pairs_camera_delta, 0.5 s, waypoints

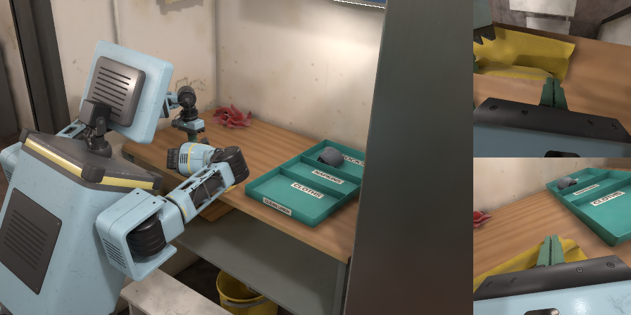R -41 24 1857, 78 8 62, 53 42 -74, 2. L -165 -36 1955, 10 91 40, -69 -23 69, 2. Base. Camera 969, 0 -88 -47

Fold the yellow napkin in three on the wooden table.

R: position x=-18 y=+26 z=-14 rotation rx=-0.4 ry=+1.1 rz=+0.1 grip=-1 | L: position x=-23 y=+28 z=-11 rotation rx=+4.3 ry=-0.5 rz=+0.1 grip=-1 | base forward=+0 left=+0 turn_left=+0.0
